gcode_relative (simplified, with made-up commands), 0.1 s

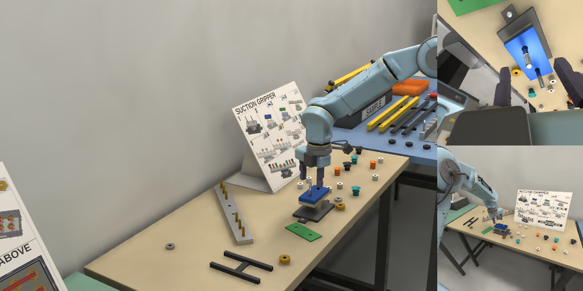R 594 77 113, 0 0 -100, 93 -35 0, 56. Base. Camera 28 1300 715, 56 -76 -34, -81 -58 -5

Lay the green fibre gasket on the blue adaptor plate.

G91 G1 X0.8 Y11.4 Z5.8 A0.0 B0.0 C-8.2 S54.2
